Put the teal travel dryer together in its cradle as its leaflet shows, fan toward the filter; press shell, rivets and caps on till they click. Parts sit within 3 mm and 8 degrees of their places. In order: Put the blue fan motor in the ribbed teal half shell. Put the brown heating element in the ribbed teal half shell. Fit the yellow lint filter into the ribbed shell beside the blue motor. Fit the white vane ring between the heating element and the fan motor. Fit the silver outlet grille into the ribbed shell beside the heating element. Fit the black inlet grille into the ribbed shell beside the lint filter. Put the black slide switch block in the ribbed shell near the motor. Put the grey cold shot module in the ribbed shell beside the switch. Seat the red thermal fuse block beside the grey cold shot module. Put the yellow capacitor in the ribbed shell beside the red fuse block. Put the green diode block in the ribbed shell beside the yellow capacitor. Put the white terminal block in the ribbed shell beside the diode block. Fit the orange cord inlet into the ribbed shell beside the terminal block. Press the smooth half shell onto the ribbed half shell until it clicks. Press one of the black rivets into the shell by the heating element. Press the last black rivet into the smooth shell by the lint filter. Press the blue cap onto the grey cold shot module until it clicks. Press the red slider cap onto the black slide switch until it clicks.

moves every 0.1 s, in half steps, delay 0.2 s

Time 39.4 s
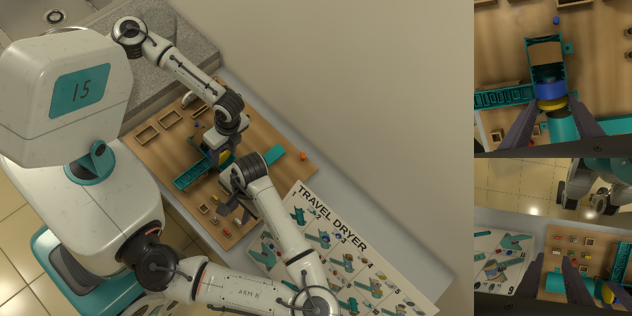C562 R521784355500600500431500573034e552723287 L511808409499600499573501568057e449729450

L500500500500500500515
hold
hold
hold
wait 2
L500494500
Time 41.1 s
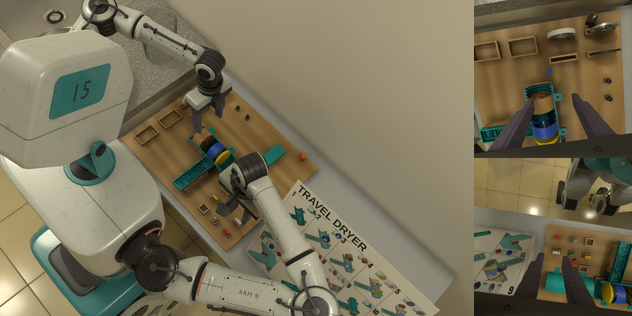C562 R521783355500600500431499573034e552723287 L498799436500600499573501568072e430724463

L457500587e441500519
L463502574e452498513
L472504554500498500500e467500508
L481506535
L492502517
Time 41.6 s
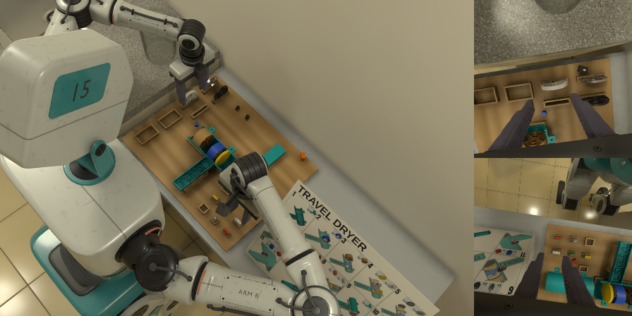C562 R521784355500600500431499573034e552723287 L486799459500600500573500568072e413725470

L499502505
hold
hold
L500516500
L500530500
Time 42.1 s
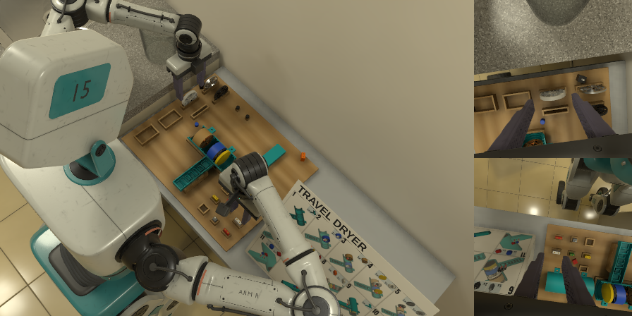C562 R521784355500600500431500573034e552723287 L484800462500600500573500569072e410726471

L500536500
L500534500
L500528500
L500520500
L500510500
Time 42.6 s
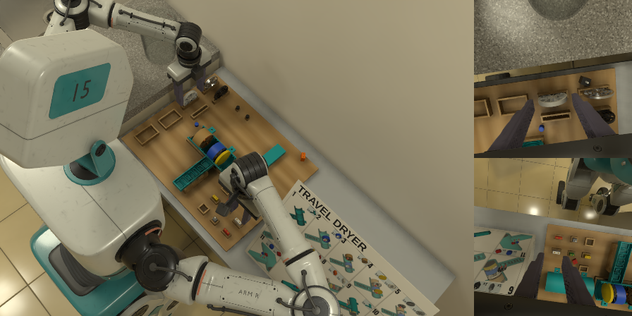C562 R521784355500600500431500573034e552723287 L484808462500600500572500569072e410729471

L500504500
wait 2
L500500500500500500460
L500500500500500500460
L500500500500500500460
L500500500500500500460
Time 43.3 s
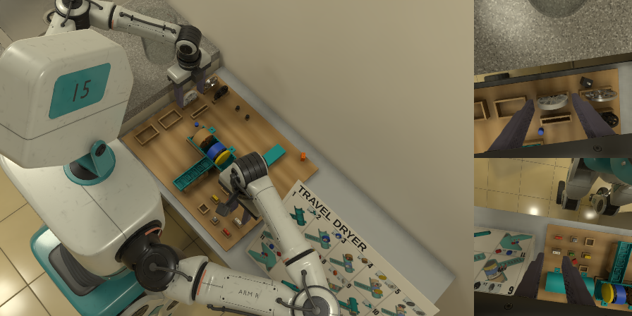C562 R521784355500600500431500573034e552723287 L484810462500600500572500569071e410730471

L500500500500500500490
L500500500500500500490
L500500500500500500490
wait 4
L500478500
L501454497
L504434488
L509428476e512460493
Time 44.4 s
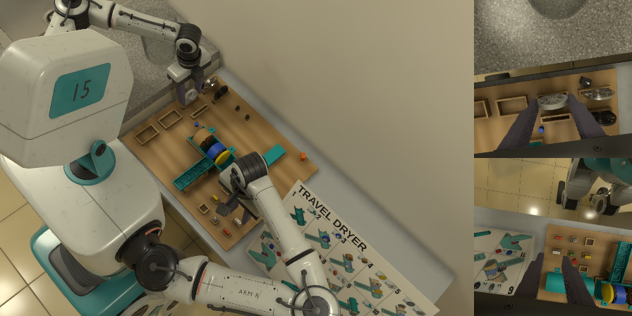C562 R521784355500600500431500573034e552723287 L484806462500600500572500569057e410730471

L519438451
L530456426
L536478413
L535494408
L536500405498500501500e562490474
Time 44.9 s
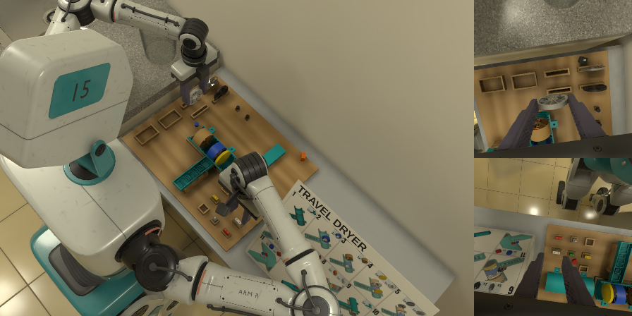C562 R521784355500600500431500573034e552723287 L489791449500600500572500569057e415721469

L537502407e564492470
L535514411e561500470
L531530420e555510471
L519548451e536522483
L508558483e516528495
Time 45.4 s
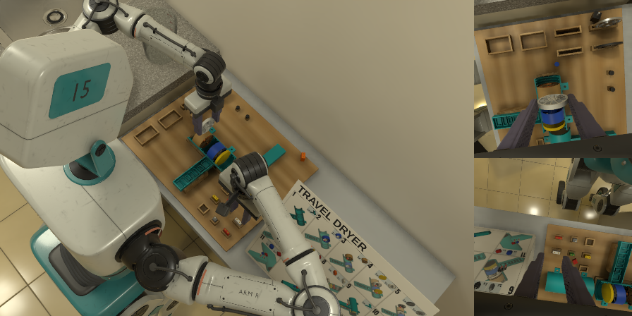C562 R521783355500600500431500573034e552723287 L499793424499600500572501569057e432720461

L502552499497500499500
L498536501
L498518501
L500506500
hold
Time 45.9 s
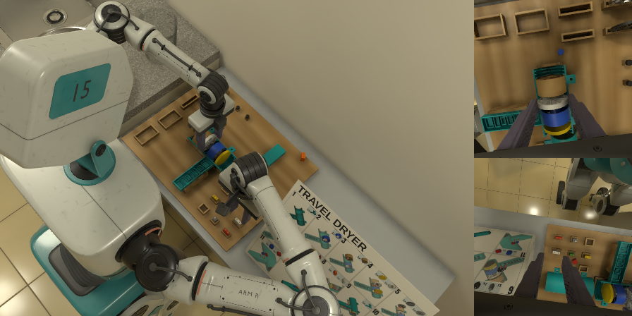C562 R521783355500600500431500573034e552723287 L501805420499600499572502569057e438726459

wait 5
L499502503
L499506503
L500510500
L500512500
L500512500
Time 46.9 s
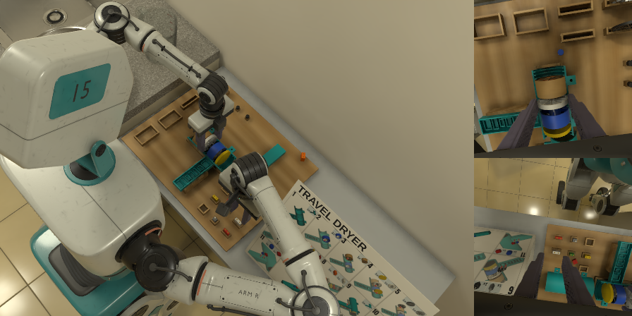C562 R521784355500600500431500573034e552723287 L501806420499600499572501569057e437727459

L500510500
L500508500
hold
hold
L500500500500500500515
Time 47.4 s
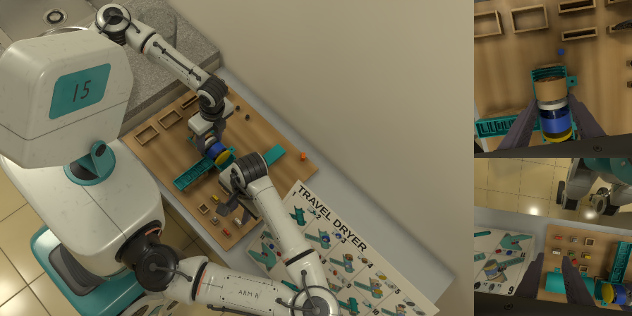C562 R521784355500600500431500573034e552723287 L501809420499600499572501569057e438728459

hold
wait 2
L500494500
L500472500
L500454512
L500454542
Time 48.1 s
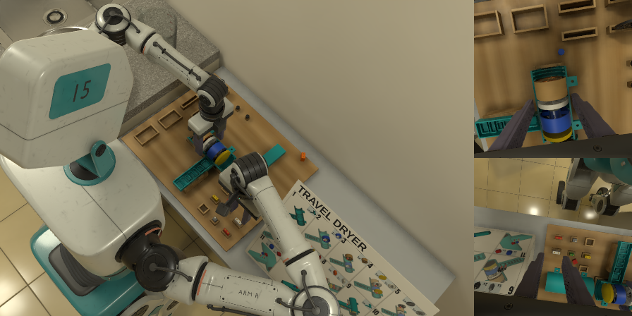C562 R521784355500600500431500573034e552723287 L501808420499600499572501569072e438728459

L498464574e468484517
L497482595e463492520
L498496604e467500518
L497500607502502499500
L498500609
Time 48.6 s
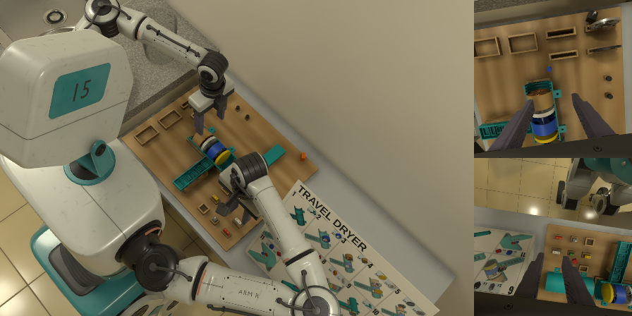C562 R521783355500600500431500573034e552723287 L500798435499600499572501569072e431724463

L500500608
L500500603
L499500594
L499502583
L498504562
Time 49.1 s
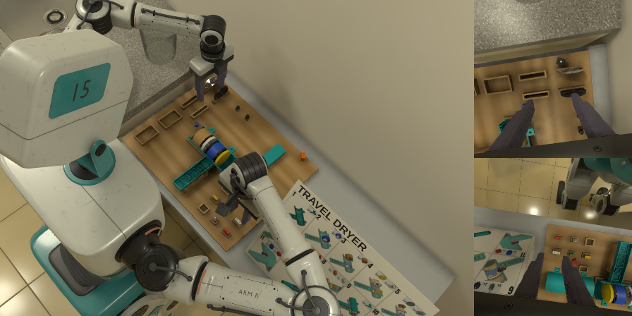C562 R521784355500600500431500573034e552723287 L500798464500600499573501568072e425726466

L499506540
L500504519
Le502492499
hold
L502498499502500499500
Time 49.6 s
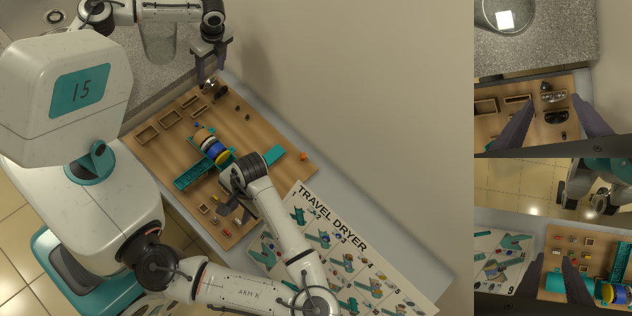C562 R521784355500600500431500573034e552723287 L500799479500600499573501568072e426729466

hold
hold
L500516500
L500532500
L499538503
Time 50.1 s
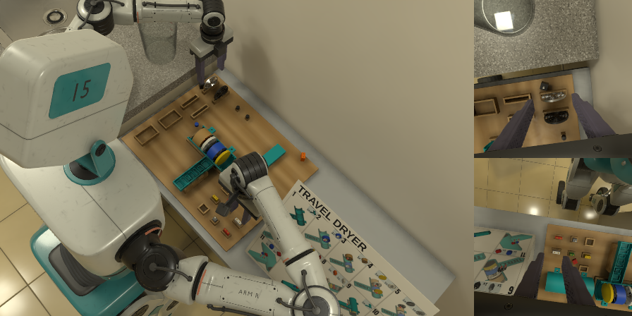C562 R521784355500600500431500573034e552723287 L500799479500600500573500568072e426727466

L499534503
L500528500
L500520500
L500512500
hold
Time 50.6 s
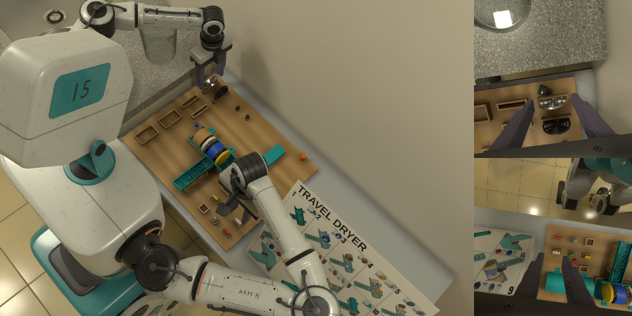C562 R521784355500600500431500573034e552723287 L500808479500600500573500568072e426732466

hold
hold
L500498500500500500460
L500498500500500500460
L500500500500500500460
hold
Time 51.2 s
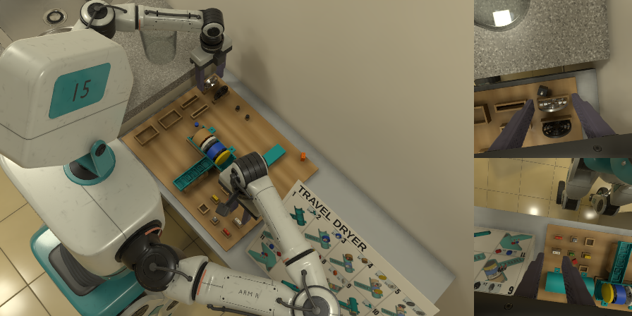C562 R521784355500600500431500573034e552723287 L500809479500600500573500568072e426733466

hold
L500500500500500500460
L500500500500500500490
L500500500500500500490
L500500500500500500490
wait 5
L500476500
L500450500
L500428496
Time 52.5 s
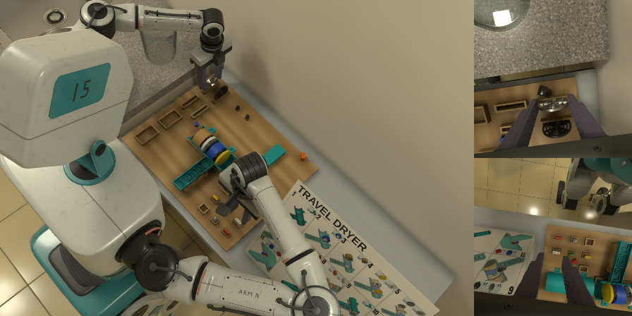C562 R521784355500600500431500573034e552723287 L500810479500600500573500568057e426733466

L497420483e492458498
L490436450e484458500
L482464417e477474505
L479486400e482484504
L479498396e489488502
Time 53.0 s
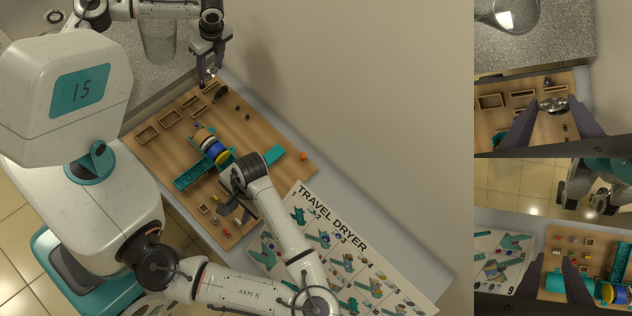C562 R521784355500600500431500573034e552723287 L499792474500600500573499568057e424724466

L479502393497500502500e497492499
L479502393e505492497
L480510395e513496494
L481524404e517502494
L488546437
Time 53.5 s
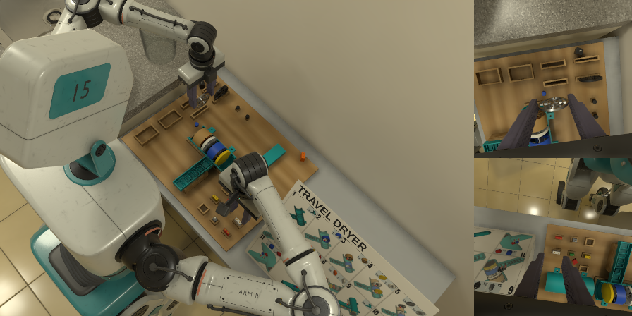C562 R521783355500600500431500573034e552723287 L493791446500600500573500568057e421720466

L495564473
L500560493
L502540499
L500520500
hold
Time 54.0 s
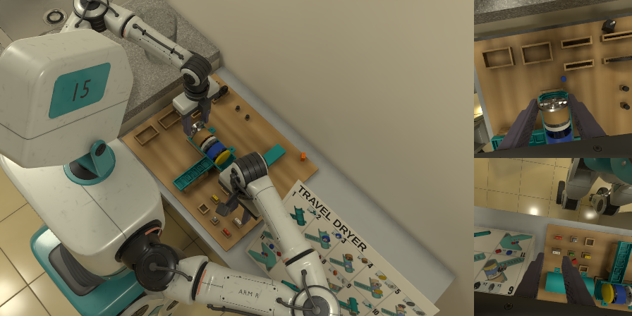C562 R521784355500600500431500573034e552723287 L490803431499600499573501568057e425725466

hold
hold
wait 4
L498502501
L498506501
L500510500
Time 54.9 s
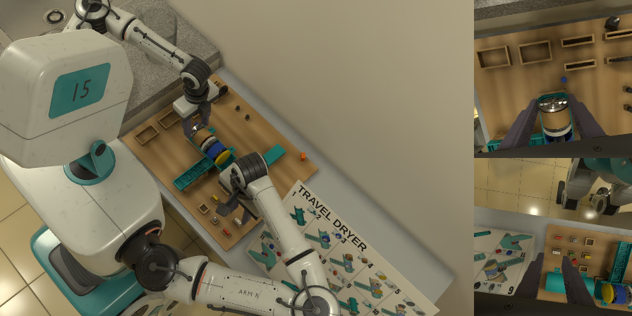C562 R521784355500600500431500573034e552723287 L490805431500600499573501568057e425726466

L500512500
L500512500
L500512500
L500508500
hold
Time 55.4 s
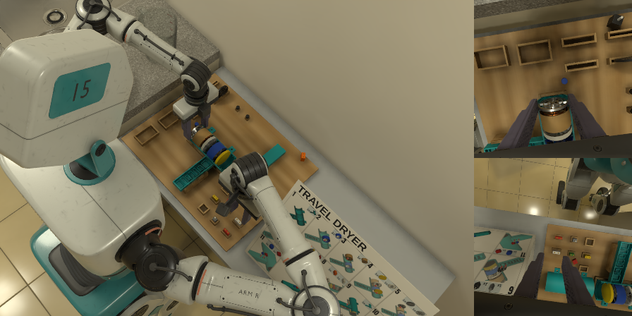C562 R521784355500600500431500573034e552723287 L490808432499600499573501568057e425727466

hold
L500500500498500501515
hold
hold
hold
hold
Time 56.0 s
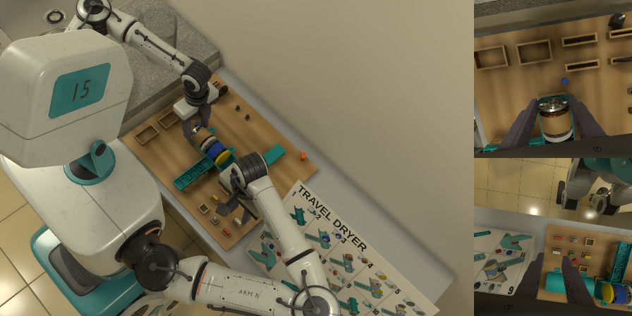C562 R521784355500600500431500573034e552723287 L490809431499600499573502568057e425728466

hold
L500494500
L500476500
L505458509e495472499
L516454530
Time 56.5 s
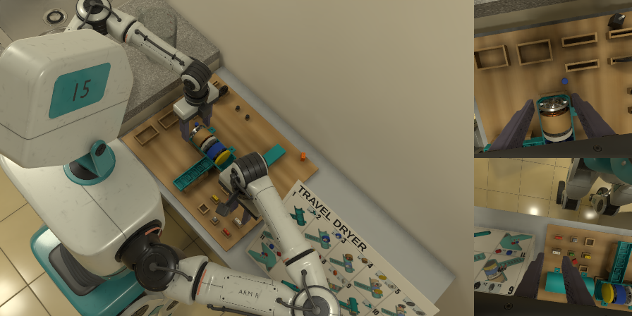C562 R521784355500600500431500573034e552723287 L490808431499600499573502568072e425728466

L527462556
L537480576
L543494586502500499500
L545500590
L546502587e528506488
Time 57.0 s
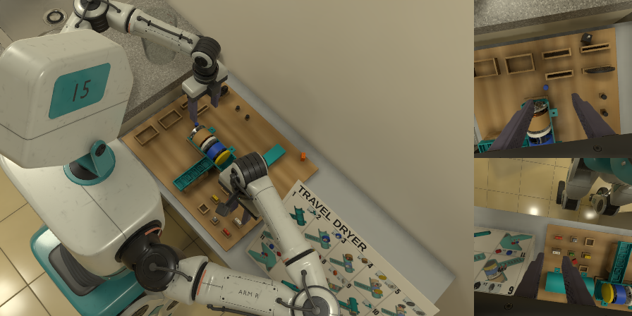C562 R521783355500600500431500573034e552723287 L497799445499600498573502568072e425724466

L541502578
L533502566503500498500
L526506550
L518506533
L509504515
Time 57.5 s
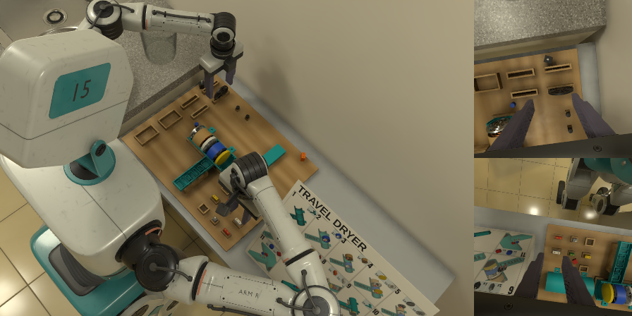C562 R521784355500600500431500573034e552723287 L507799466499600499573501568072e432727463

hold
L500500500
hold
L500504500
L500518500
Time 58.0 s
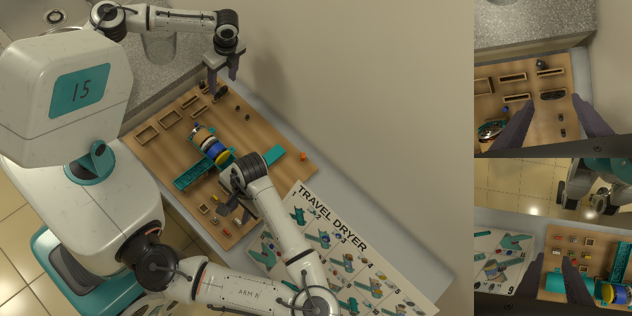C562 R521784355500600500431500573034e552723287 L509800469500600500573500568072e434728461

L498532501
L498538501
L500534500
L500526500
L500518500
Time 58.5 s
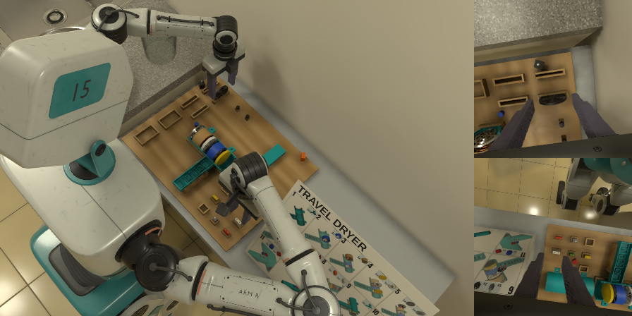C562 R521784355500600500431500573034e552723287 L509806469500600500573500568072e434731462

hold
L500502500
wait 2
L500500500500500500460
L500500500500500500460
L500500500500500500460
hold
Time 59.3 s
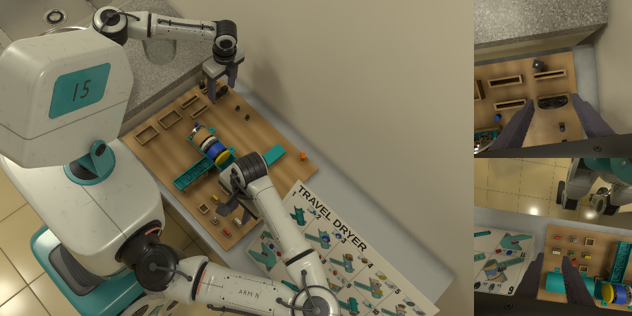C562 R521784355500600500431500573034e552723287 L509810469500600500573500568072e435733462

L500500500500500500460
L500500500500500500490
L500500500500500500490
L500500500500500500490
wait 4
L500476500e502480499
L501450497
L501430483
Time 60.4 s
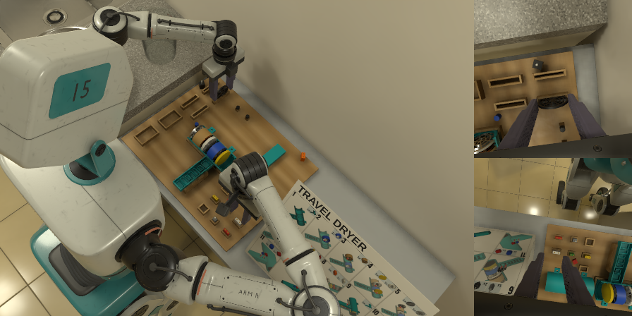C562 R521784355500600500431500573034e552723287 L509809469500600500573500568057e435733462

L502424466
L505438436
L509462410
L510482398e518480484
L510496393e524484481
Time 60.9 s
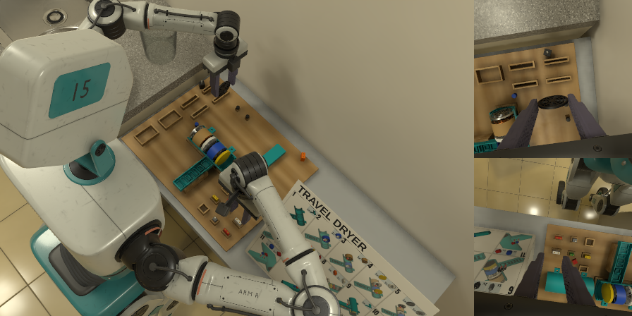C562 R521784355500600500431500573034e552723287 L510792458500600500573500568057e434724461

L509500392e527488479
L510500393497500502500
L510500393
L510502393
L508510394
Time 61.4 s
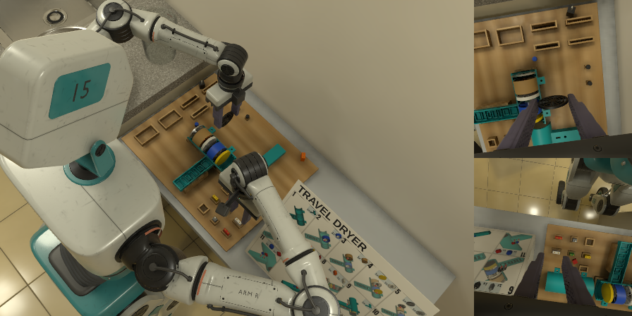C562 R521783355500600500431500573034e552723287 L513791429499600500573501568057e441720455

L507522404e540500462
L506544438
L503562475
L500558493
L500542500
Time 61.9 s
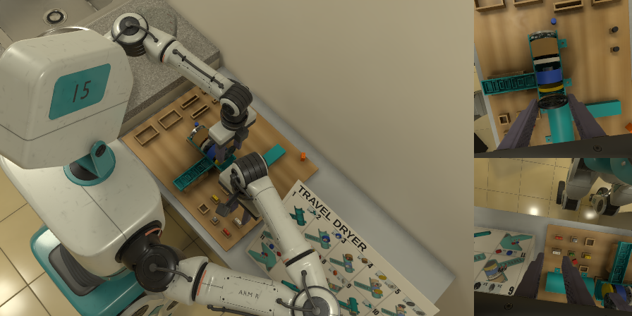C562 R521784355500600500431500573034e552723287 L514798406499600500573501568057e451721446

L500520500
L500506500
hold
hold
hold
hold
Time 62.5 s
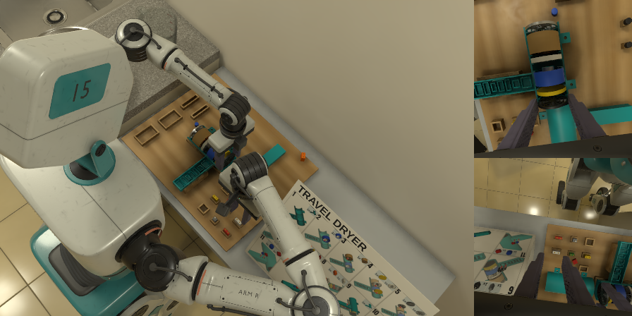C562 R521784355500600500431500573034e552723287 L514805406499600499573501568057e452727446

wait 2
L499502503
L499506503
L498510501
L500512500
L500512500
L500510500
L500506500
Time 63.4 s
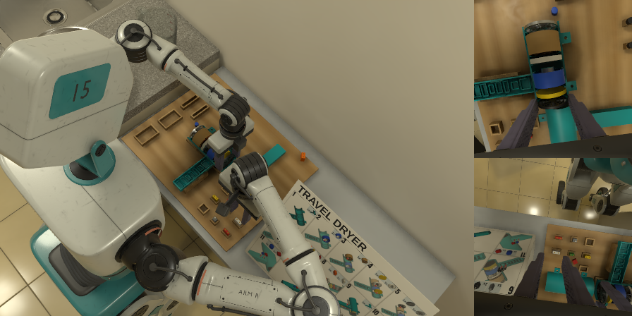C562 R521784355500600500431500573034e552723287 L514808406499600499573501568057e452728447

hold
hold
L500500500500498500515
hold
hold
hold
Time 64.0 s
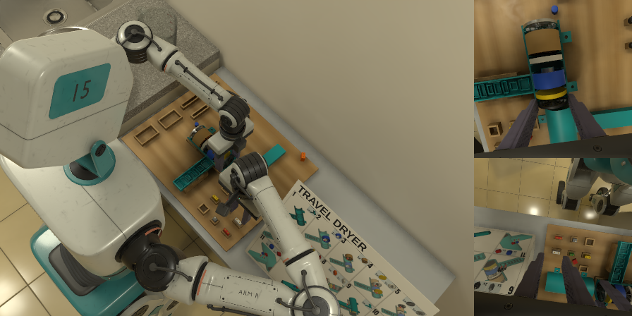C562 R521784355500600500431500573034e552723287 L514809406499600499573501569057e452728447

hold
hold
L500498500
L500480500
L498460504
L490454530e478472518
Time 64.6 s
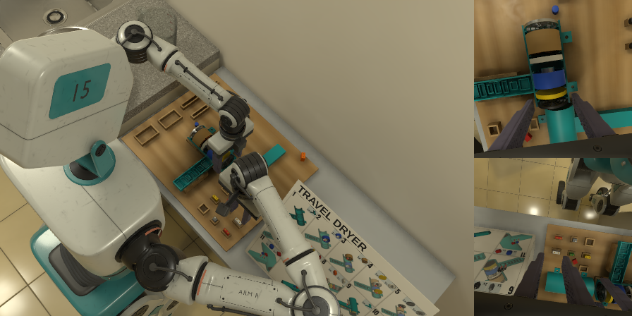C562 R521784355500600500431500573034e552723287 L514809406499600499572501569072e452728447

L483460560e463474532
L477476585500502500500e452484541
L471492595500506500500
L470498600500514500500
L471500602500524500500
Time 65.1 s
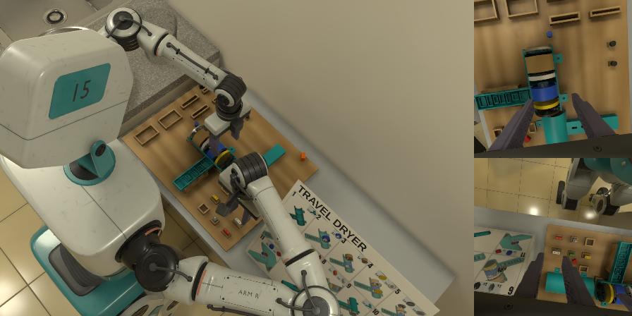C562 R521784355500600500431499573034e552723287 L511799418500600499573501568072e445723453

L471500602501530502500
L470502600503532501500e451500527
L472502599502532499500
L473498601502530499500
L470500600500526500500
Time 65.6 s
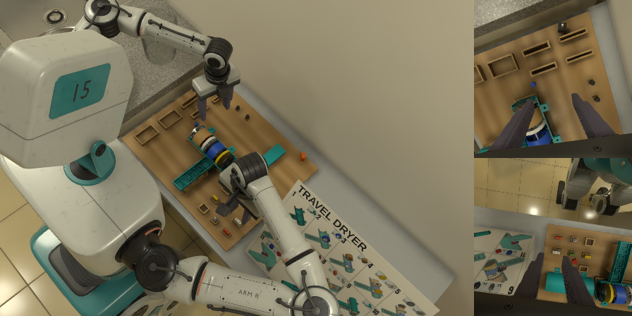C562 R521783355500600500431499573034e552723287 L503799446499600499586501550072e430725463

L472502599500520500500
L473510589502512499500
L478520575e484508508
L485530549e493508504
L494532525
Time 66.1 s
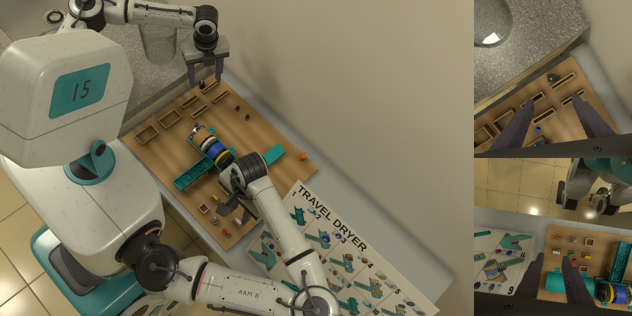C562 R521784355500600500431499573034e552723287 L495799472500600499595500531072e420728468

L498522508
hold
L500500500
hold
L500500500500500500462
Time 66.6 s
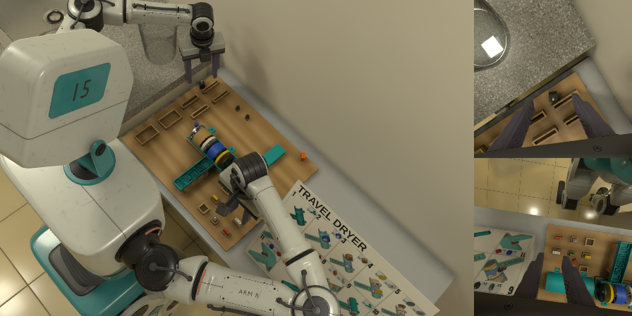C562 R521784355500600500431500573034e552723287 L493805479500600500595500531072e419730469

hold
hold
hold
hold
hold
L500502500
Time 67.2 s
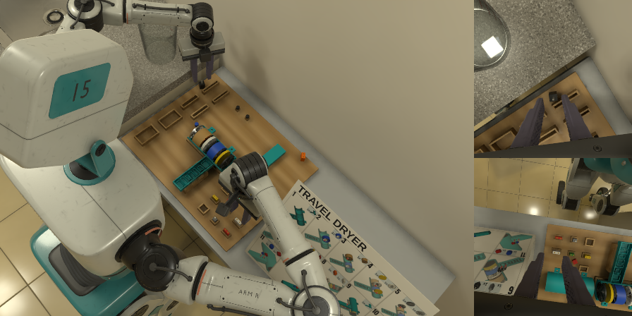C562 R521784355500600500431500573034e552723287 L493805479500600500595500531034e418730469

L500512500
L500524500
L500528500500498500500
L500528500
L500522500500498500500
L500516500
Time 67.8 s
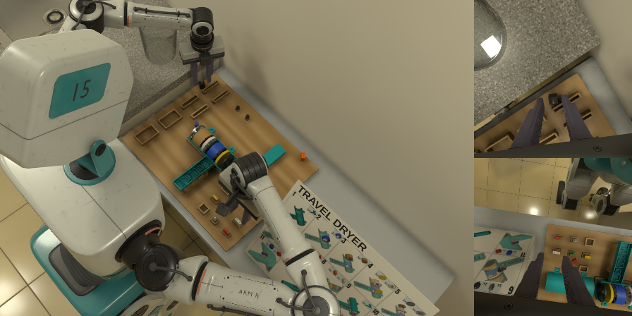C562 R521784355500600500431500573034e552723287 L493810479500600500595500531034e419732469

L500510500
L500504500
hold
hold
L500500500500500500466
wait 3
